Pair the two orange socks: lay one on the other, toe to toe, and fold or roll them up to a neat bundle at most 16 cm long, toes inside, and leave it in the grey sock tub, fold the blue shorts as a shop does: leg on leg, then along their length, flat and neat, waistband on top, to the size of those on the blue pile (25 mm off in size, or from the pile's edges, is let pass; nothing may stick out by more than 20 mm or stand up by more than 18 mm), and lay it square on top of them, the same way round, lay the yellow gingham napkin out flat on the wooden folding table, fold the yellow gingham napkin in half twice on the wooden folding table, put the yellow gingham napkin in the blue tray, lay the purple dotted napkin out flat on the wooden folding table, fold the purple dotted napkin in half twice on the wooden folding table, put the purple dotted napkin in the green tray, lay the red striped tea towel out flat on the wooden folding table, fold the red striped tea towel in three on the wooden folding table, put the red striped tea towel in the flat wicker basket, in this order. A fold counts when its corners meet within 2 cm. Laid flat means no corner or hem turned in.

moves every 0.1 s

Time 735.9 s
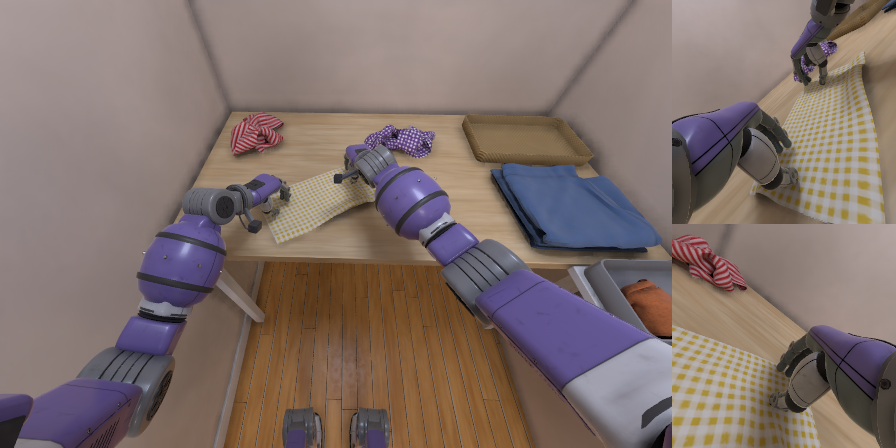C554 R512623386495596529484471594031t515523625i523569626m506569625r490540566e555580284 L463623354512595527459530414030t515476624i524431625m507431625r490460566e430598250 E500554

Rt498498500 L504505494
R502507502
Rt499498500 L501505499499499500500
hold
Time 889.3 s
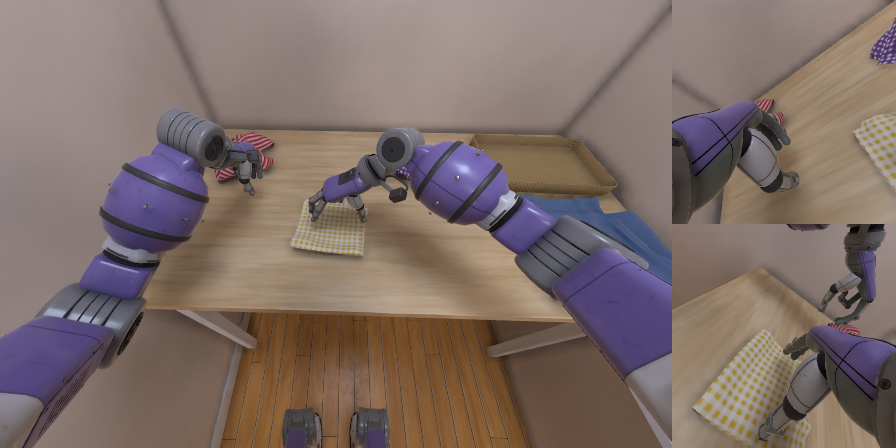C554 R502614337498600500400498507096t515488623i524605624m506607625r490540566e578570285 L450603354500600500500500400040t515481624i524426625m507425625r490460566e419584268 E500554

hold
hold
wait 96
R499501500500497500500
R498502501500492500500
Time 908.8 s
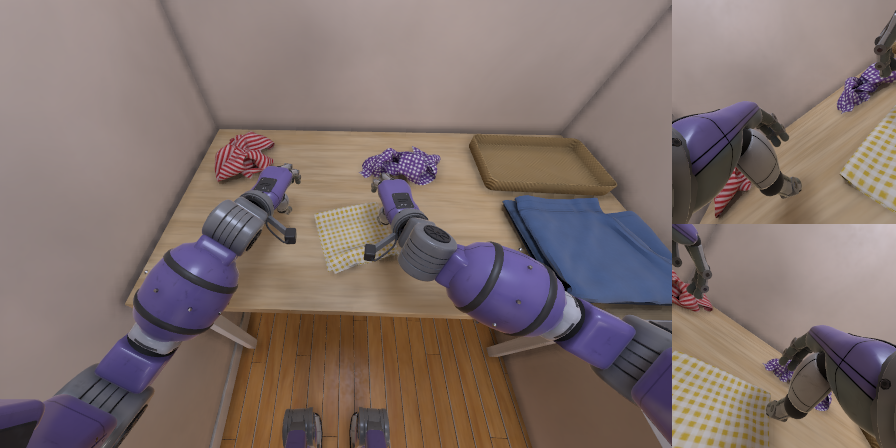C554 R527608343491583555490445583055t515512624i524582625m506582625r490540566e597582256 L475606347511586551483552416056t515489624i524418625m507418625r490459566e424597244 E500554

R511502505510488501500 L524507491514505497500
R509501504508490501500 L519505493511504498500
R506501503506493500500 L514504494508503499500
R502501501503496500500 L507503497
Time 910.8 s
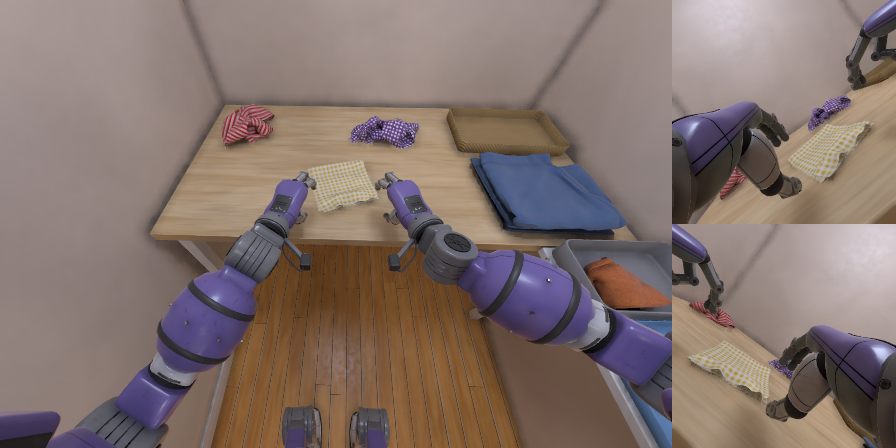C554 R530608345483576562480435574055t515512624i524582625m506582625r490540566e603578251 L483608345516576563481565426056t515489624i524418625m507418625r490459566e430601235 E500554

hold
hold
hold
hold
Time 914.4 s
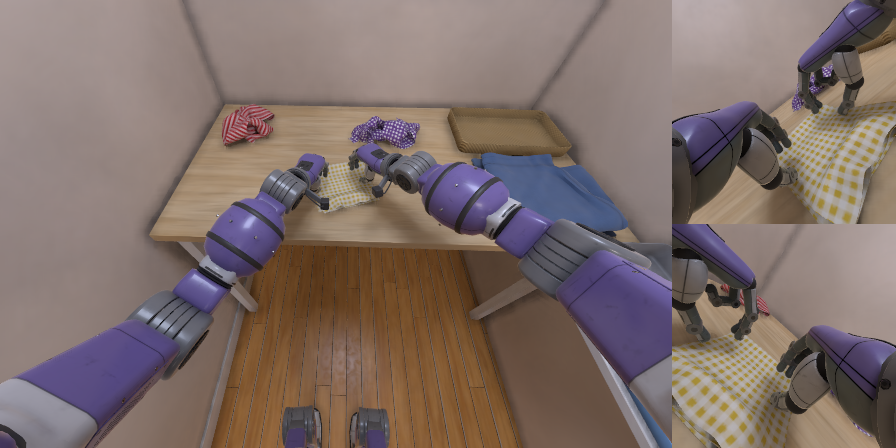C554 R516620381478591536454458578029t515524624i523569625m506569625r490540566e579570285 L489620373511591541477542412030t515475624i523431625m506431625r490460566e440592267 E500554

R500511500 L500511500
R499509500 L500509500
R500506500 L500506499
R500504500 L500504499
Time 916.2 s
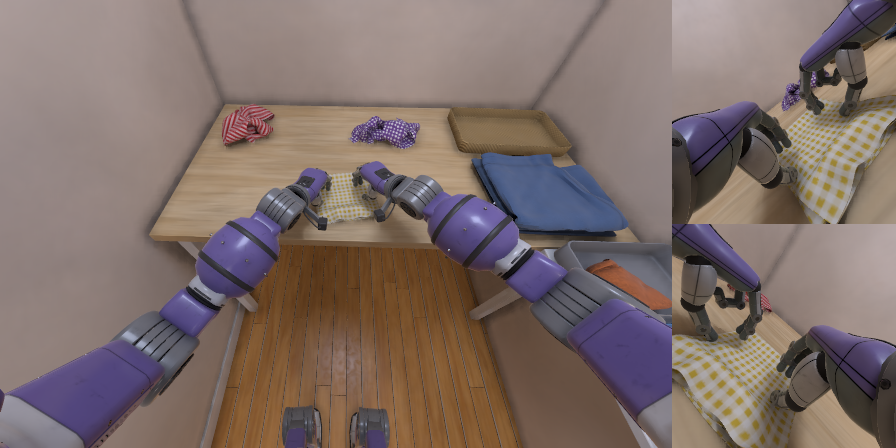C554 R519622367480591537458458580028t516526624i523569625m506569625r490540566e584581272 L491622362514590540472543414029t515474624i523431625m506431625r490460566e436595261 E500554

R504503482500502500500t500491501 L502502487499503500500
R504504481 L502502486500503501500t500508501
R504504482499502500500e508505485 L502503486500503501500
R504504482t500491501 L503503487
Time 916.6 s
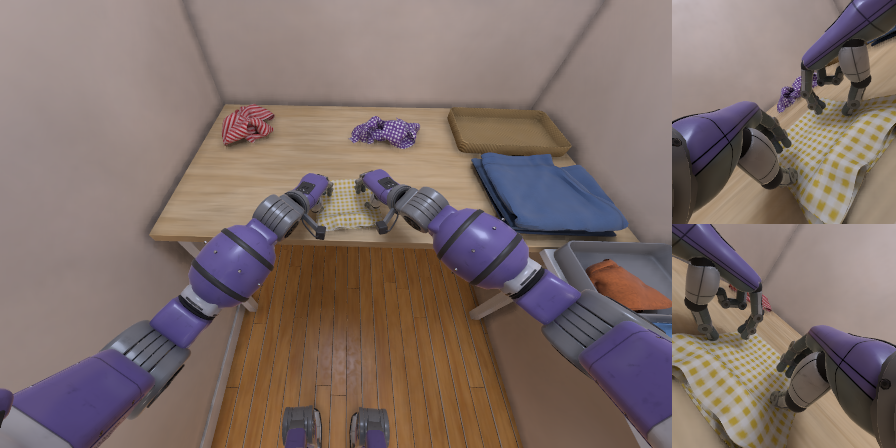C554 R520622360481591538460457581028t515525624i523569625m506569625r490540566e587584265 L492622357515591540468543415030t515476624i523431625m506431625r490460566e433596257 E500554

R503504482500502500500 L503503487499502500500
R504504481 L503503487499503500500
R504504481499502499500 L502504487500503500500t501506501
R503504482 L502504487500502500500
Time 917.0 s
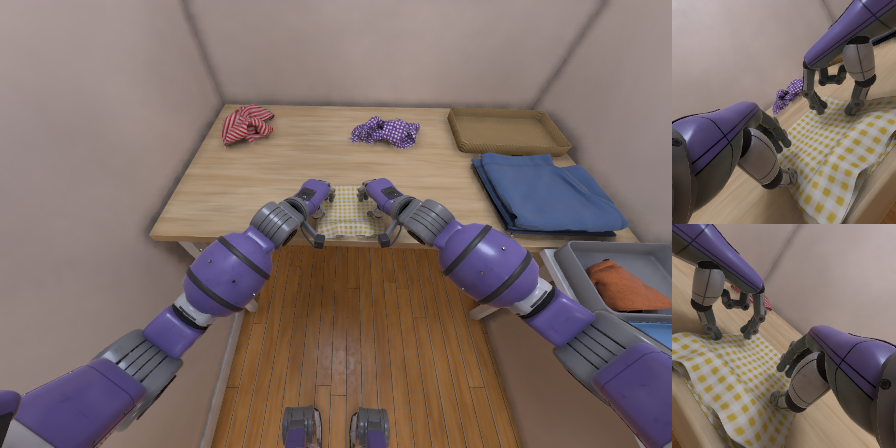C554 R521622352482591538462458582028t515525624i523569625m506569625r490540566e589586259 L493622352516590539465543417030t515475624i523431625m506431625r490460566e431596254 E500554

R503504483500502500500t500490501 L502504488499502500500
R503504489 L502503492
hold
Lt501507501
hold
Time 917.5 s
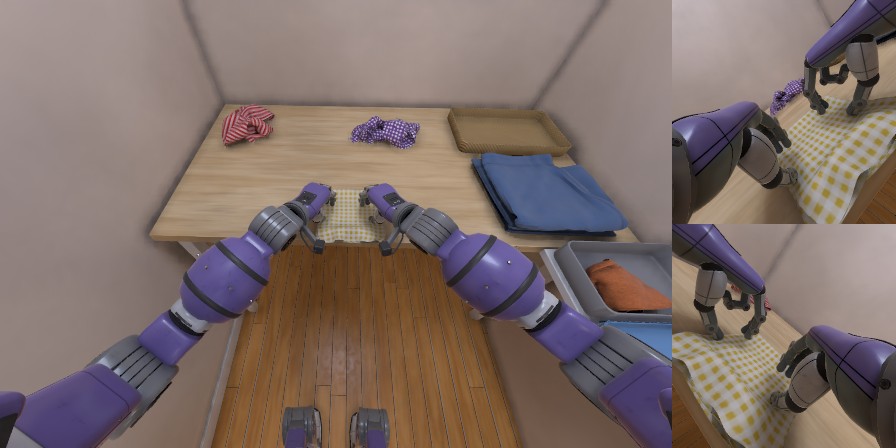C554 R522622349482590539463457582029t515525624i523569625m506569625r490540566e590587254 L494622349517591538464542417030t515475624i523431625m506431625r490460566e430597253 E500554

L500503499500500500500t501510501i500497500m500497500
L500499500t501513500i500495500m500495500
R501503500 L500494500501499500500t501514500
L500488499502498499500t501512500
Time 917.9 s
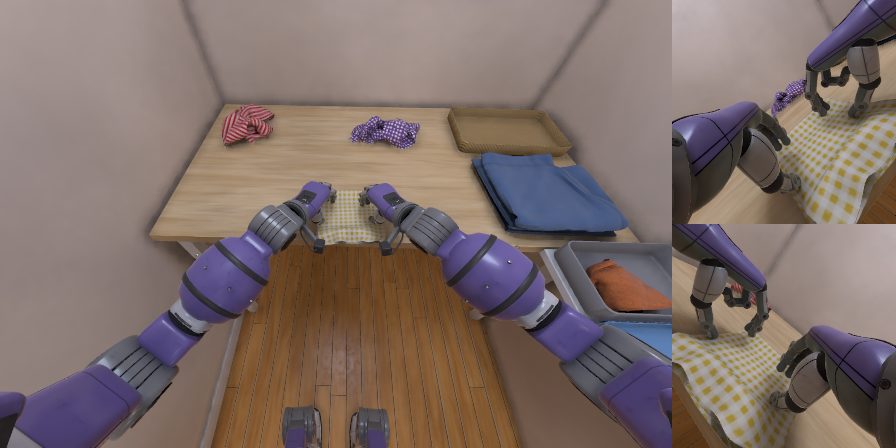C554 R522622349482590539463457582030t515524624i523569625m506569625r490540566e590587254 L494621349517590539465543417046t516487625i523426625m506426625r490460566e430597252 E500554

R501502499 L501484497503497498500
Rt499491500 L501485492505497498500t499495500
R501502499 L500491487505497499500t499492500
L499495482506497498500t499492500
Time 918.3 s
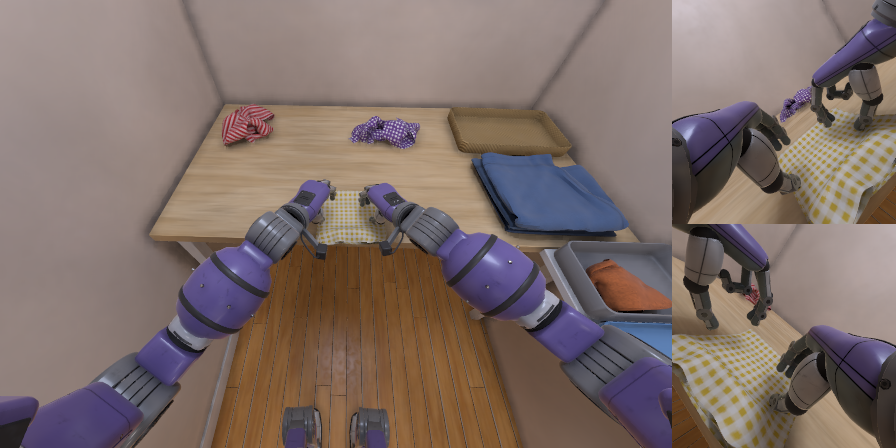C554 R522622349482590539463457582032t515521624i523569625m506569625r490540566e590587254 L494615345517587546470549418043t515484625i523426625m506426625r490459566e431599247 E500554

L499499480507497498500
Rt500495501 L499500477507496498500
Rt500496501 L498500477507496498500
L499501477507496498500
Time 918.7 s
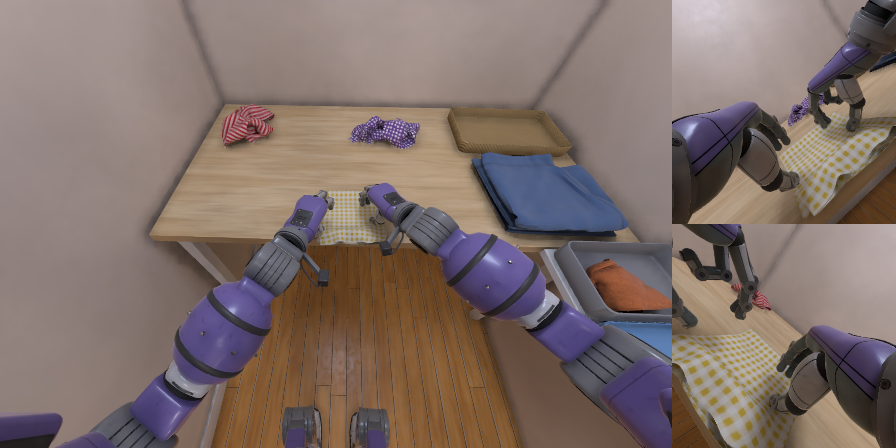C554 R522622349482590539463457582032t515521624i523569625m506569625r490540566e590587254 L493614336517581556476558423041t515481625i523426625m506426625r490459566e434602233 E500554

Rt500497501 L498502478507497498500
L499503479507497498500e511501465
Rt499497501 L499506482506497498500e512500468
Rt499498501 L501512487e514500475
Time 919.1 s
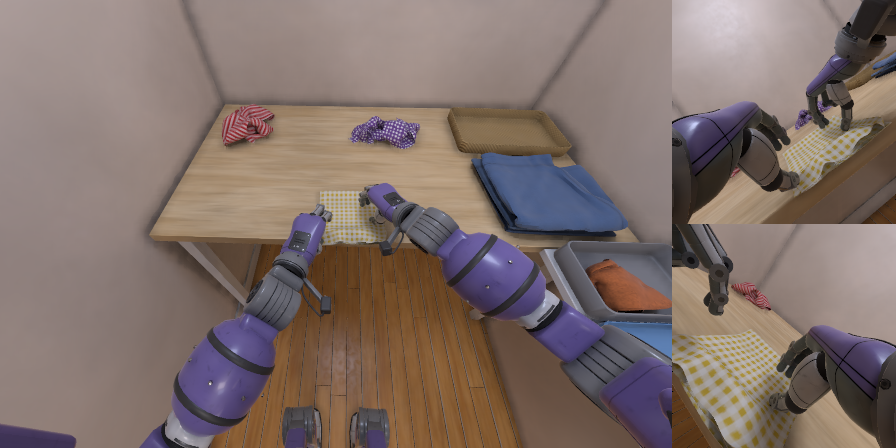C554 R522622348482590539463457582031t515522625i523569625m506569625r490540566e591587254 L493616328517575564480566427041t515481625i523426625m506426625r490460566e439603218 E500554

L501517492502499499500e514500482
L500517497e512500489
Rt500498500 L500517500
L500514503
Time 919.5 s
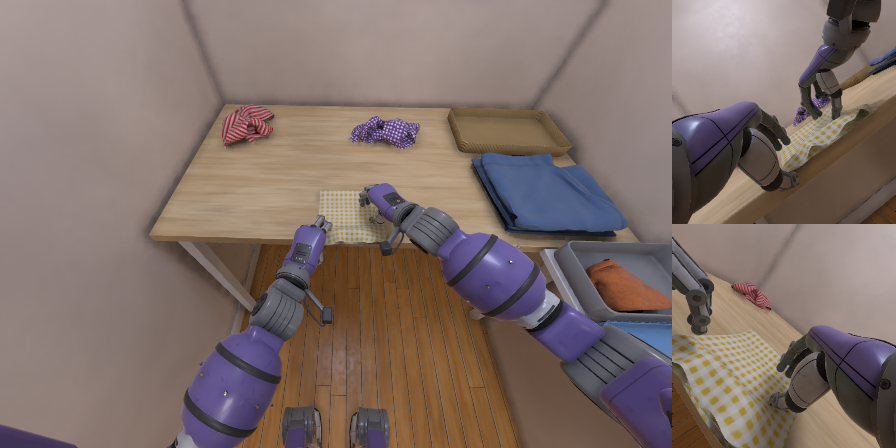C554 R522622348482591539463457583031t515523625i523569625m506569625r490540566e591587254 L493623327517574565481567428041t515481625i523426625m506426625r490459566e444603212 E500554

L501509505
Rt500498500 L501505507
Rt500499500 L500502508
L500500508
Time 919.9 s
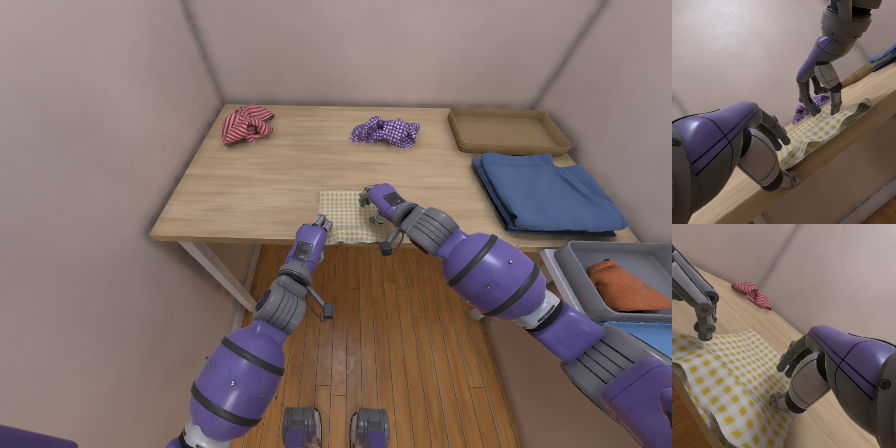C554 R522622348482591539463457583030t515523625i523569625m506569625r490540566e591587254 L493625329517574565481567428041t515481625i523426625m506426625r490459566e446604214 E500554

L500501505
L500501503
hold
Rt500499500
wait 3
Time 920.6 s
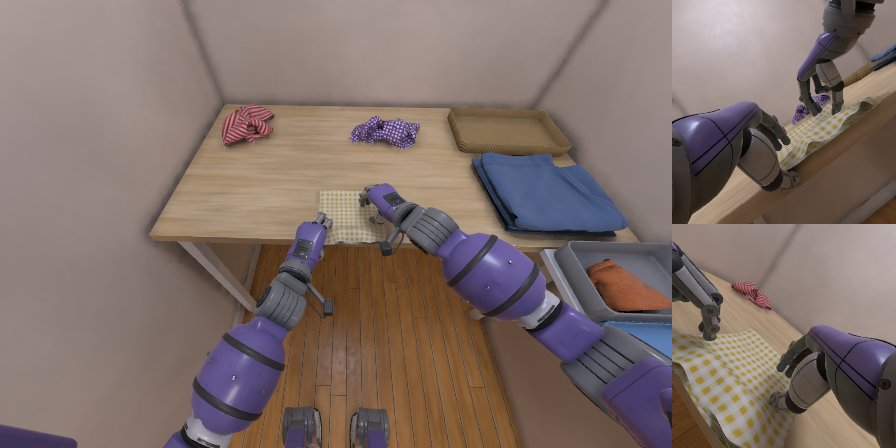C554 R522622348482591539463457583030t515524624i523569625m506569625r490540566e591587254 L493625330517574565481567428041t515481625i523426625m506426625r490459566e445604216 E500554

Rt499499500
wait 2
L500498501
L500495501
L500494500
L500495500
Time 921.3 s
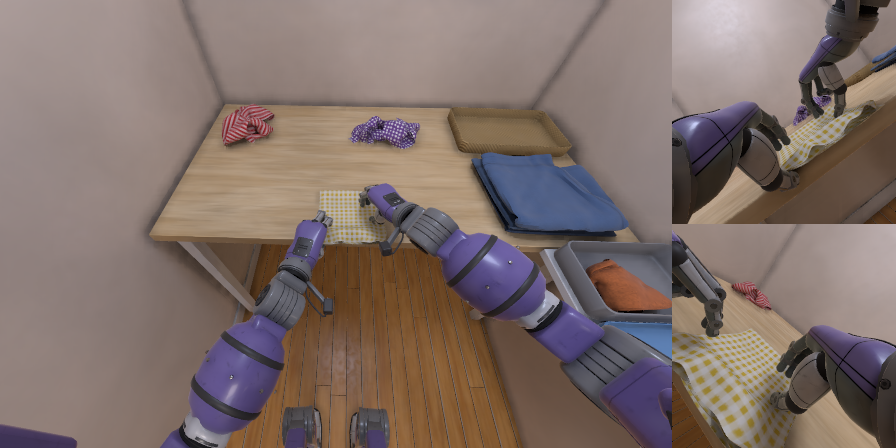C554 R522622348482590539463457583029t515524624i523569625m506569625r490540566e590587254 L493623331517574565481567428041t515481625i523426625m506426625r490459566e445604216 E500554

Rt500499501 L500495500
L500495501
L500496502
L500496503
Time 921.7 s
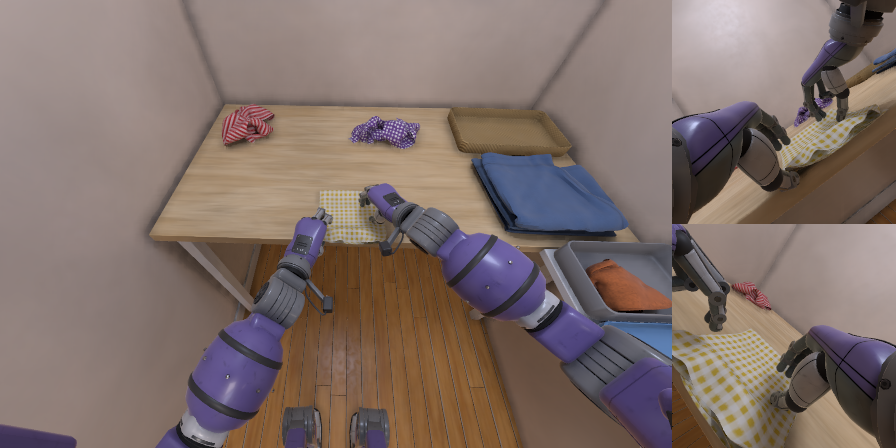C554 R522622348482590539463457583029t515525625i523569625m506569625r490540566e590587254 L493621331517574565481567428041t515481625i523426625m506426625r490459566e444604217 E500554

L500497504
L500498505
L500499504
Rt500498500
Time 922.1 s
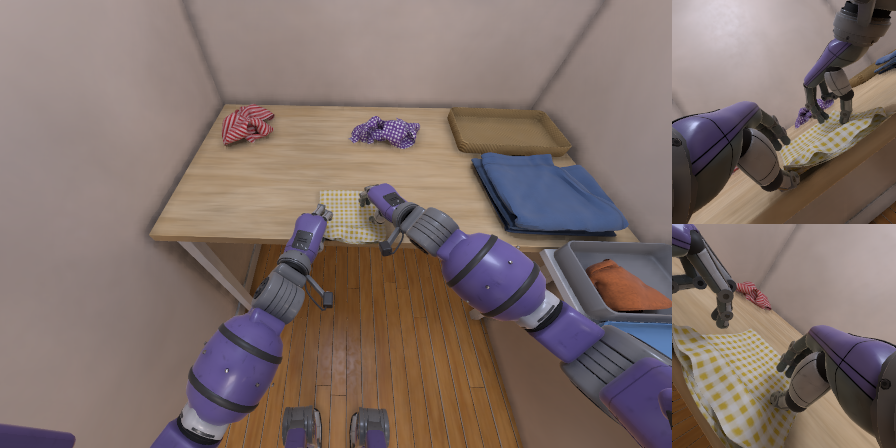C554 R522622348482591539463457583029t515525625i523569625m506569625r490540566e590587254 L493620333517574565481567428041t515481625i523426625m506426625r490459566e443604219 E500554

hold
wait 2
Rt500498500 L500500498
L500500495
L499500494
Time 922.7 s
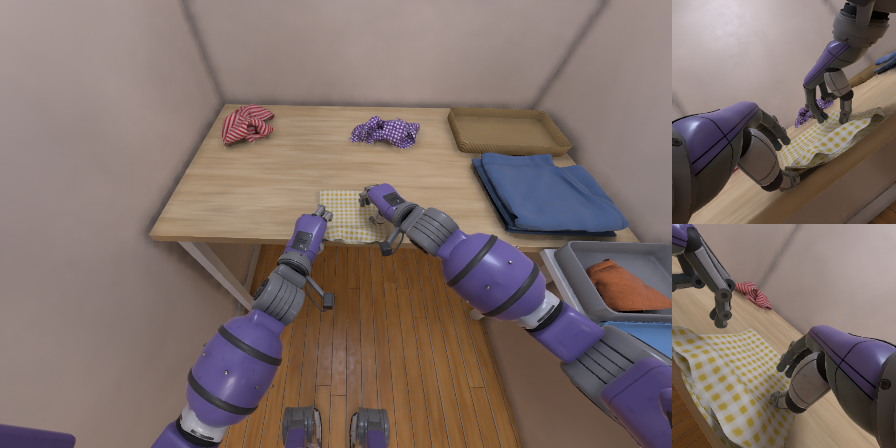C554 R522622348482591539463457583029t515524624i523569625m506569625r490540566e590587254 L493620332517574565481567428041t515481625i523426625m506426625r490459566e443604218 E500554

L499499495
hold
hold
hold
L500503499
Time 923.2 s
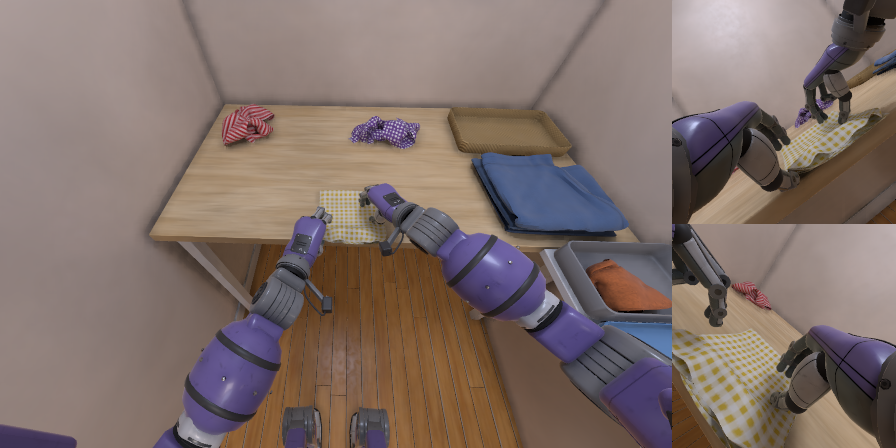C554 R522622348482590539463457582029t515524624i523569625m506569625r490540566e590587254 L493620330517574565481567428041t515481625i523426625m506426625r490459566e443604217 E500554

L500506498
L500507498
L501505498
L501506498
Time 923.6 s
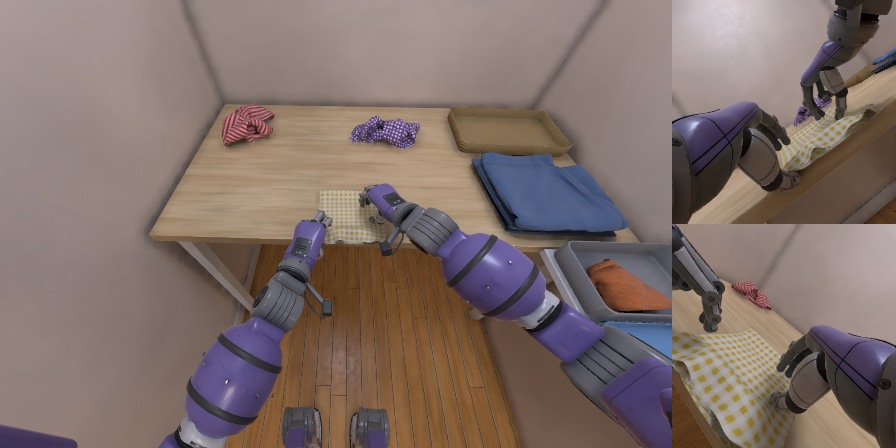C554 R522622348482590539463457582029t515524624i523569625m506569625r490540566e590587254 L493622329517574565481567428041t515481625i523426625m506426625r490459566e444604215 E500554

Rt501498500 L500507499
L500507499
L500505498
L500503499
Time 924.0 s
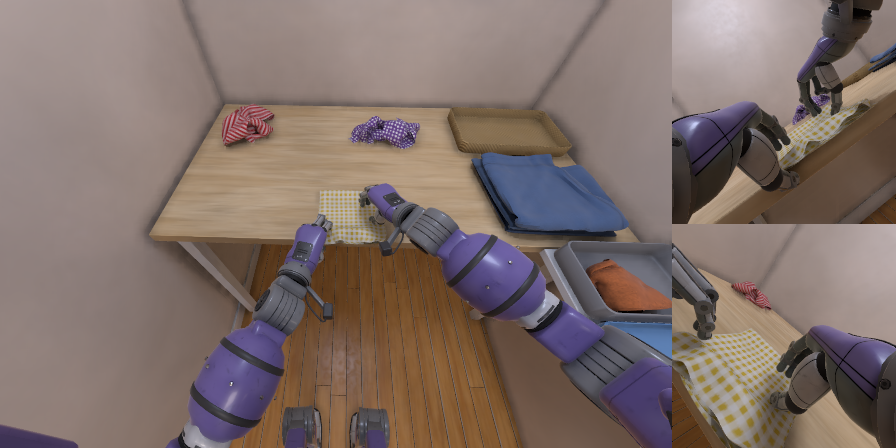C554 R522622348482590539463457583029t515524624i523569625m506569625r490540566e590587254 L493625329517574565481567428041t515481625i523426625m506426625r490459566e446604214 E500554

Rt500498501
hold
L500500500
hold
L499498501
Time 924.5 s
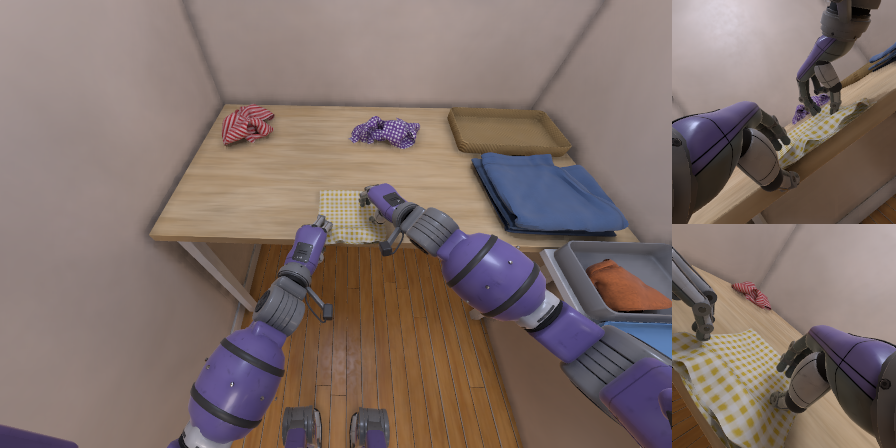C554 R522622348482590539463457583029t515524624i523569625m506569625r490540566e590587254 L493625329517574565481567428041t515481625i523426625m506426625r490459566e446604214 E500554

L498496501
L498495501
L498495501
L499495501
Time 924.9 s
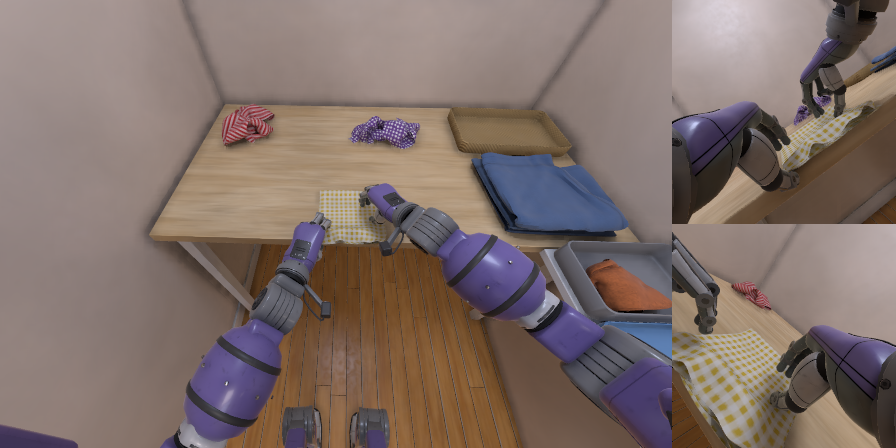C554 R522622348482590539463457583029t515524624i523569625m506569625r490540566e591587254 L492623329517574565481567428041t515481625i523426625m506426625r490459566e444604214 E500554

L500495500
L500494500
L500495501
L500495502
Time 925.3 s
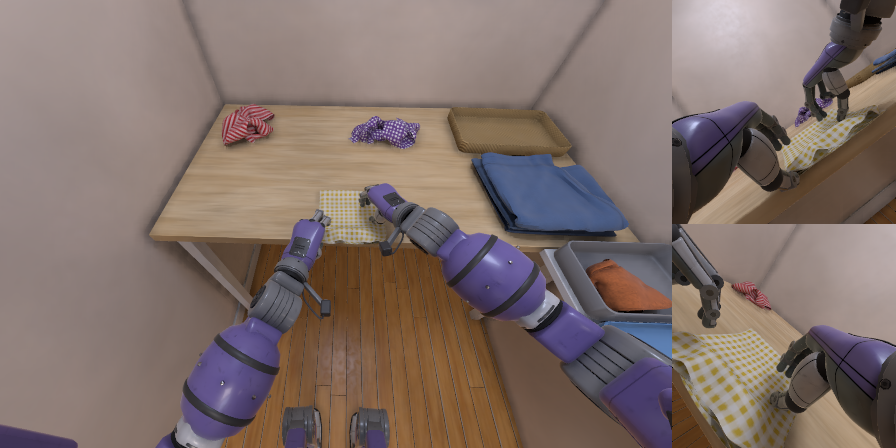C554 R522622348482590539463457583029t515524624i523569625m506569625r490540566e591587254 L492621329517574565481567428041t515481625i523426625m506426625r490459566e443604215 E500554

L500495503
hold
hold
hold
L500500502
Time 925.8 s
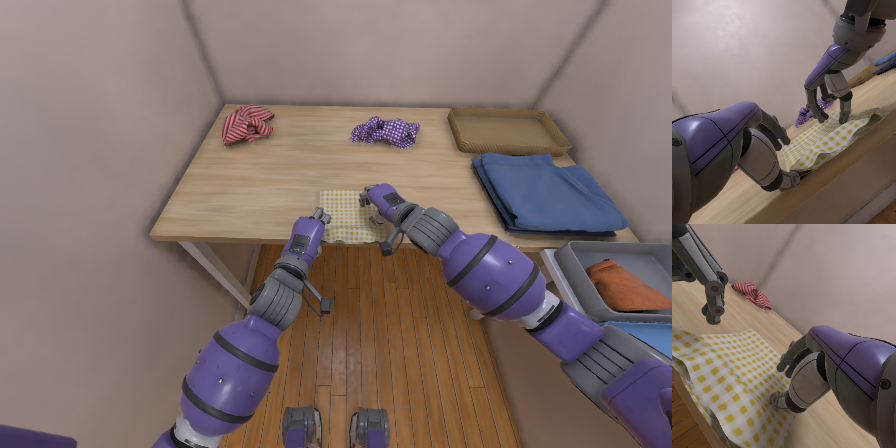C554 R522622348482591539463457583029t515524624i523569625m506569625r490540566e591587254 L492620330517574565481567428041t515481625i523426625m506426625r490459566e442604216 E500554

L501500504
Rt499498500 L501501504
L500501504
L500500504
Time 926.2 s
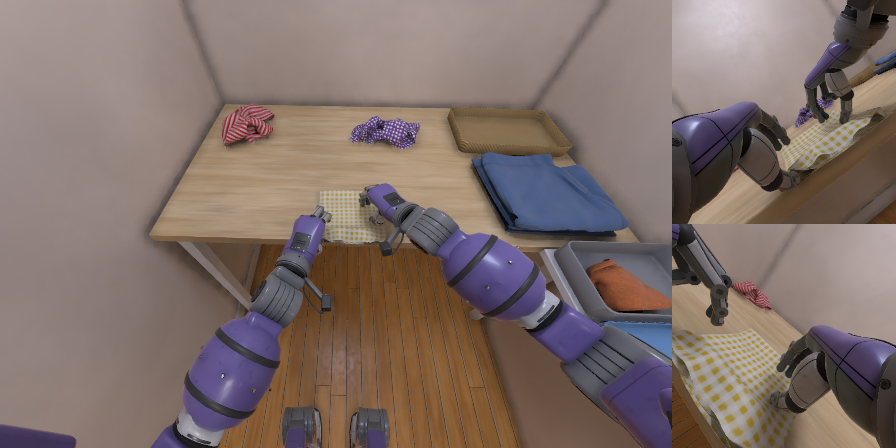C554 R522622348482591539463457583029t515524624i523569625m506569625r490540566e590587254 L492620331517574565481567428041t515481625i523426625m506426625r490459566e442604218 E500554

L500500504
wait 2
Rt500497501
hold
Lt500497500i500503500m500502500
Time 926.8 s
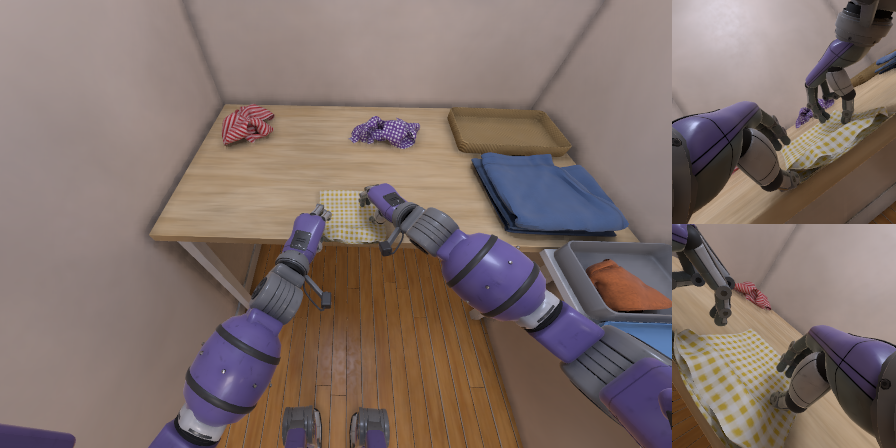C554 R522622348482590539463457583029t515524625i523569625m506569625r490540566e590587254 L492620332517574565481567428040t515481625i523426625m506426625r490459566e442604219 E500554

L500502499t500492500i500508500m500508500
L500503498t500488500i500512500m500512500
L499503498t500494500i500506500m500506500
L499503498t501494498i500503499m500502499r500500499
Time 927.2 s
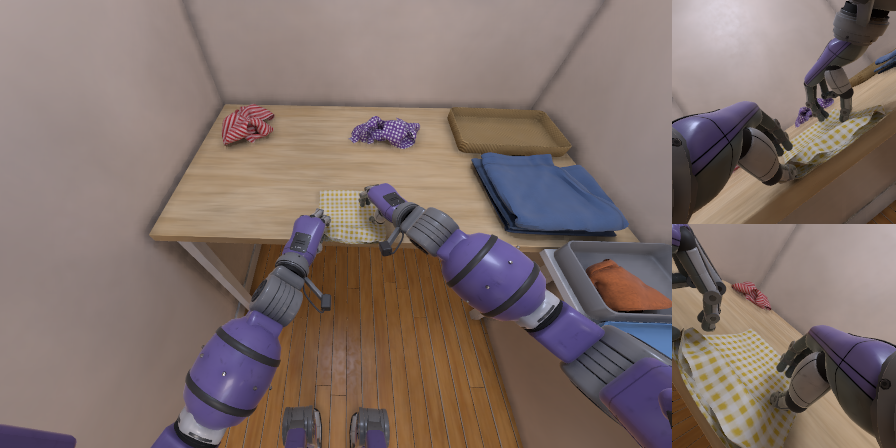C554 R522622348482590539463457583029t515524625i523569625m506569625r490540566e590587254 L492621331517574565481567428020t515471625i523436625m506436625r490459566e443604218 E500554

Rt500497500 L499503497t500499500i500503500m500502500r500501500
L499503497i500501500m500501500
L499503497t500496499i500502499m500502499r500500499
L499503497t500498500i500502500m500502500r500499500
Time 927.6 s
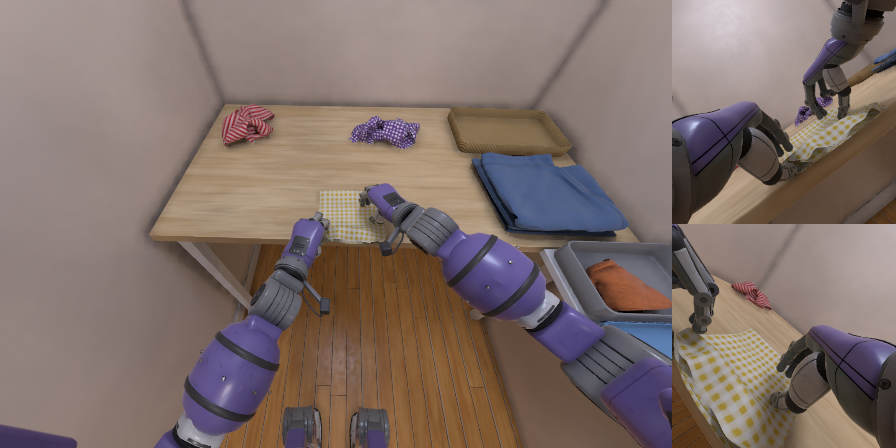C554 R522622348482590539463457583030t515524624i523569625m506569625r490540566e591587254 L492622330517574565481567428015t515468624i523438625m506438624r490460565e443604216 E500554

Lt500497499i500501500m500501500
Rt500498500 L500500500t500494498i500503499m500502499r500500499
Lt500500501i500501500m500501500r500500501
Lt500499500r500501500
Lt501495499i500502500m500502500r500500498
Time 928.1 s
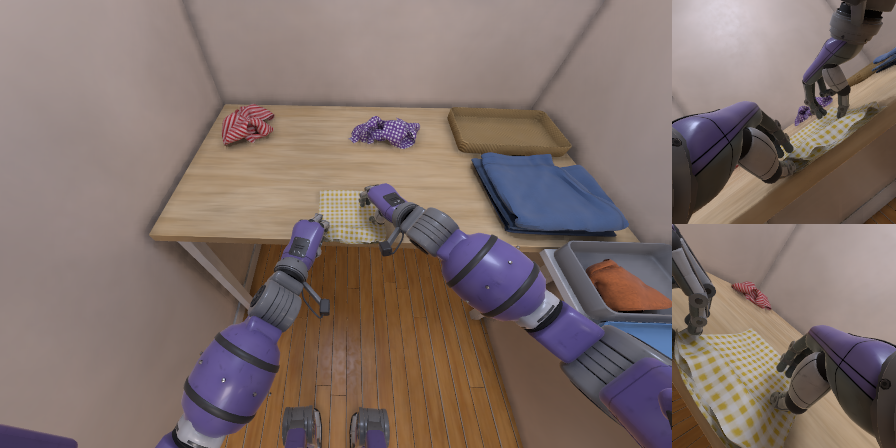C554 R522622348482590539463457583029t515524624i523569625m506569625r490540566e590587254 L491622330517574565481567428011t515466624i523440625m506439625r490460566e443604215 E500554

Lt500501501i500500501m500500501r500500501
Lt500499500i500501500m500501500r500500501
Lt499504501i500499500m500499500
Rt500498501 Li500499500
Lt500499500i500502500m500502500
Lt500496500i500504500m500504500
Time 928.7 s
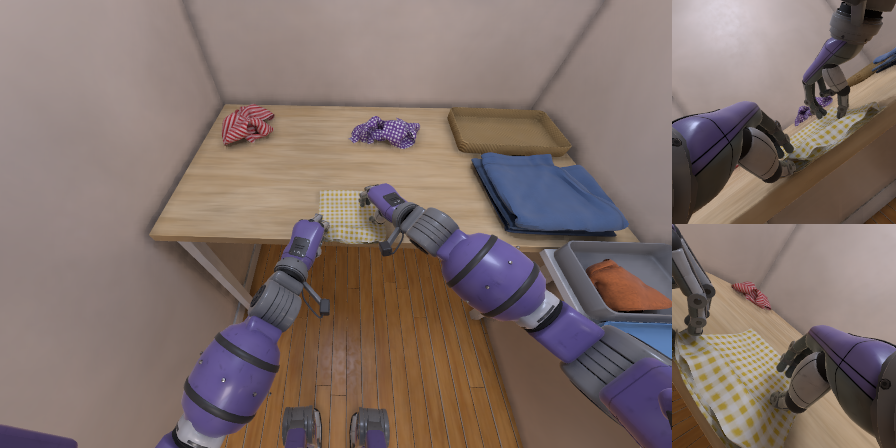C554 R522622348482590539463457583029t515524624i523569625m506569625r490540566e590587254 L491622330517574565481567428009t515465624i524442625m506441625r490460566e443604215 E500554

L500501499i500505500
Lt500496500i500505500m500504500
L500501499t500496500i500505500m500504500
Li500505500m500504500
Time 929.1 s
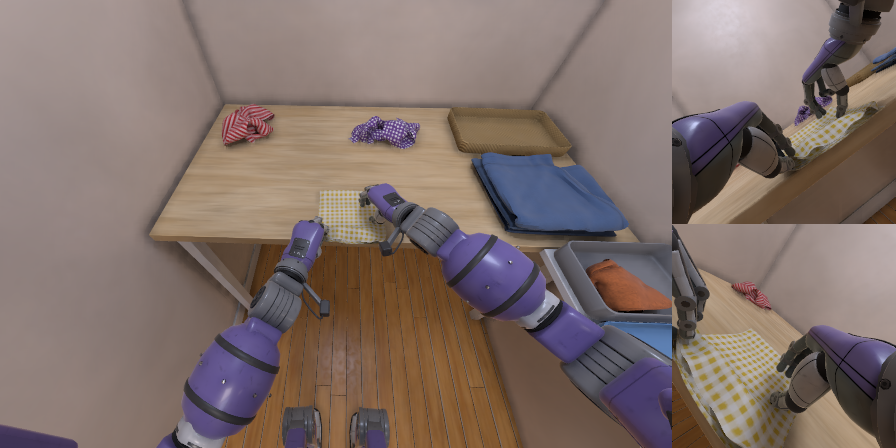C554 R522622348482591539463457583029t515525625i523569625m506569625r490540566e590587254 L491622329517574565481567428000t515460624i524447626m506446625r490460566e443604215 E500554

L500501500t500496500i500505499m500504500
L500501500t500495500i500506498m500504500
Rt500497500 Lt500494500m500504501
Lt500493499i499504499m500505500
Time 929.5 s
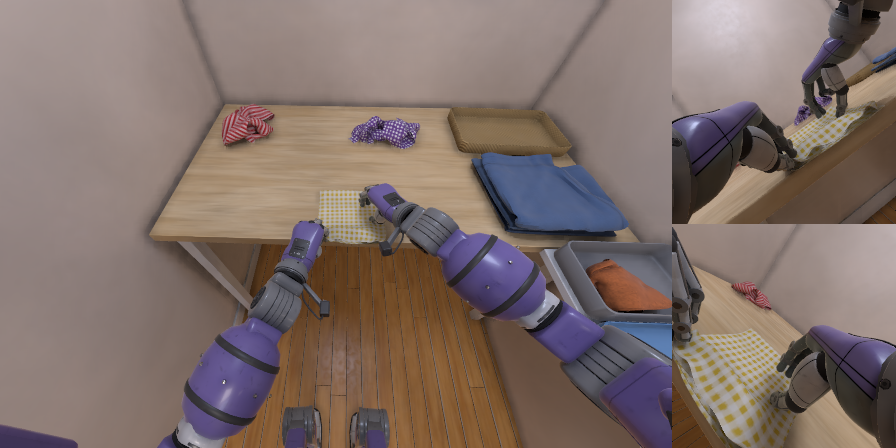C554 R522622348482591539463457583029t515524624i523569625m506569625r490540566e590587254 L491623329517574565481567428000t514460626i525450625m507450626r490460566e443604215 E500554

Lt501494498i498502500m500502499
Lt501489496i497505498m499504497r500500498
L499498500t502484495i497508497m499506496r500500497
L497496501r500500497
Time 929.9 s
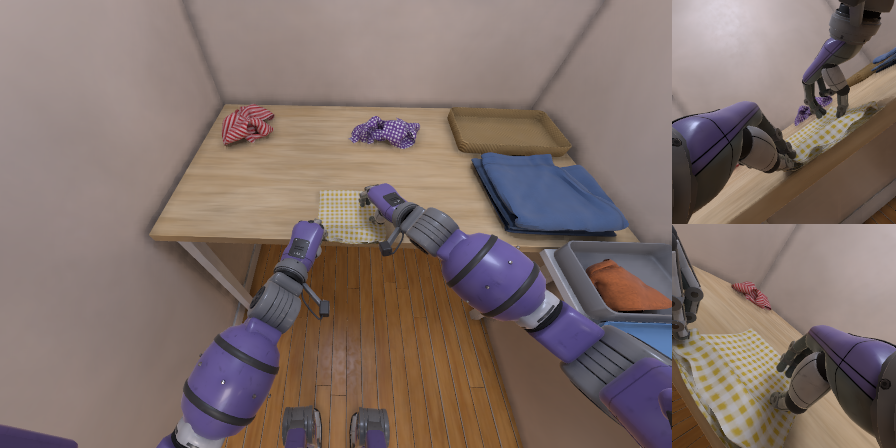C554 R522622348482590539463457583029t515524624i523569625m506569625r490540566e590587254 L491622329517574565481567428000t513459626i524451625m506451625r490460564e443604215 E500554

L496496502t503483495r500500497
L495498502r500500497
L495499502r500500497
Rt500498501 L494499502r500499497
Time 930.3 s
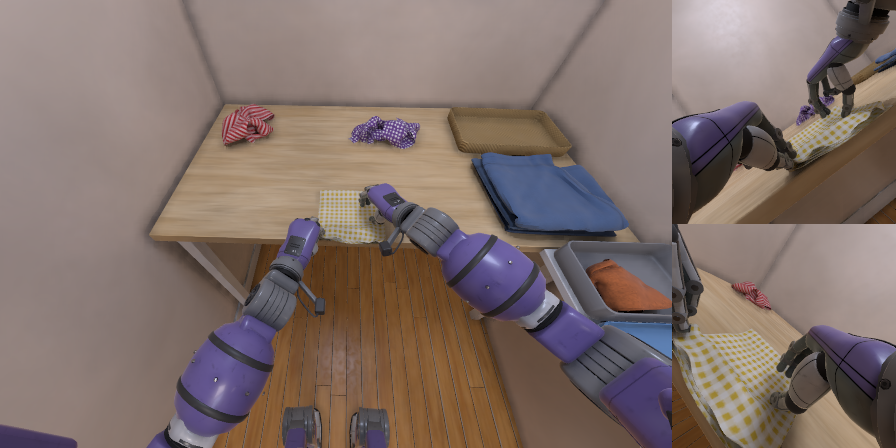C554 R522622348482590539463457583030t515524624i523569625m506569625r490540566e590587254 L489621330517574565481567428000t513459626i525451625m506451625r490460560e441603216 E500554

L494499502r500499497
L494500501
Lr500499498
hold
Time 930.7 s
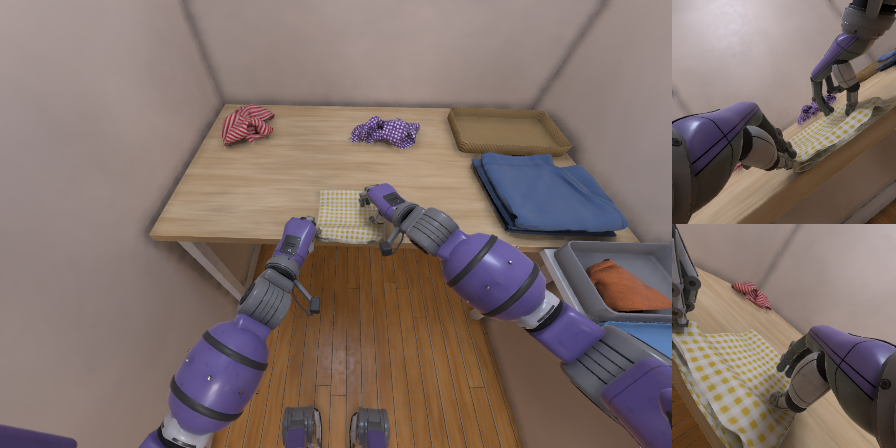C554 R522622348482590539463457583029t515525625i523569625m506569625r490540566e590587254 L487621330517574565481567428000t513459626i525451625m506451625r490458557e439603216 E500554

L500500500r500499499
Lr500499499
hold
Rt500497500 L499502500
L499503500
L499503499
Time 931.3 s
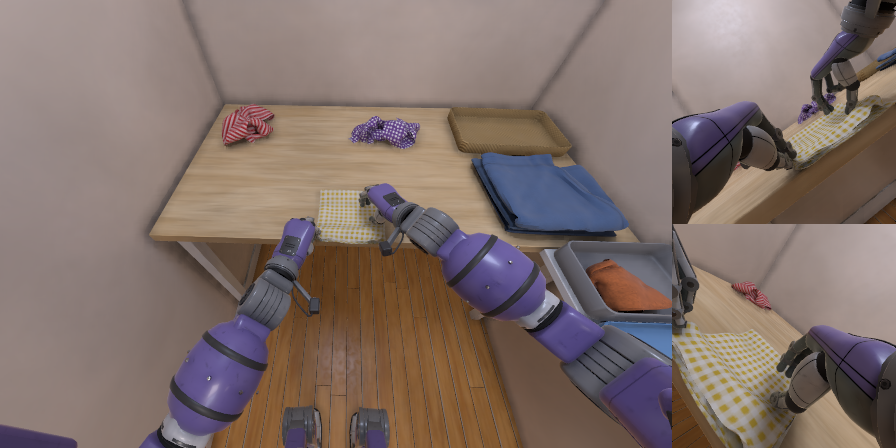C554 R522622348482591539463457583029t515524624i523569625m506569625r490540566e591587254 L487622330517574565481567428000t513459626i525451625m506451625r490457556e439603216 E500554

L500503499
hold
hold
hold
R500499500t499497501 L500498499t502488496i498504499m500503498r500500501
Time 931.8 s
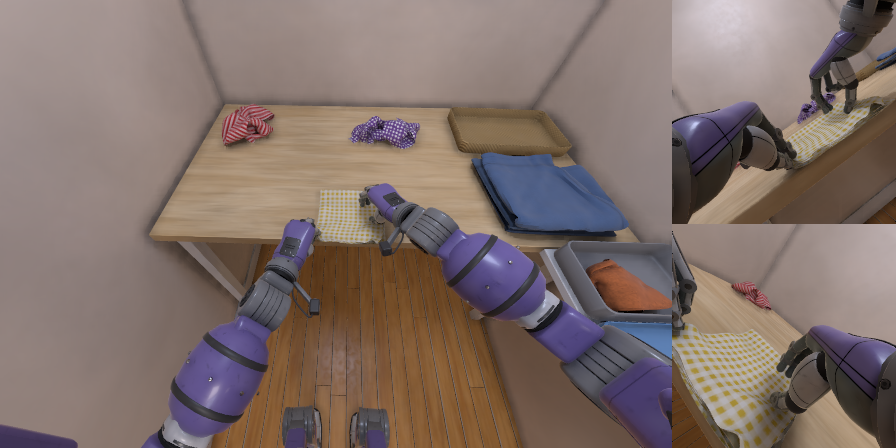C554 R522622348482591539463457583029t515524624i523569625m506569625r490540566e591587254 L487622330517574565481567428000t513459626i525451625m506451625r490457556e439603215 E500554

R500497500 L500497498t502501499i500492501m500492500r500501504
R500495500 L500497497t502515500i501481501m501483501r500501505
R500494500t500499500 L501497497t502522499i501477500m500481500r500503507
R500494500t500502499 L501496497t500520499i499484499m500483500r500502507
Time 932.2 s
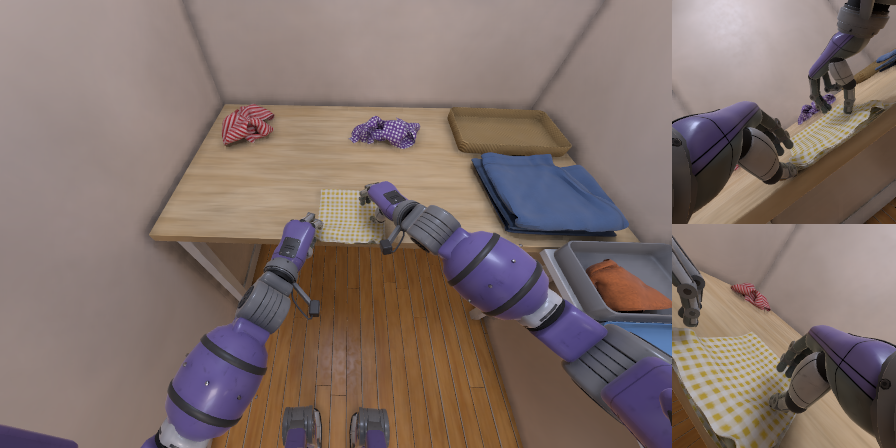C554 R522620348482590539463457583032t515522625i523569625m506569625r490540566e591587255 L487621329517574565481567428028t515474625i525430626m507432625r490460563e439603214 E500554

R500495500 L500496498t500510499i498492499
R500495500 L500497498
R500495500t500501500 L500497498t500501500i500499500
hold
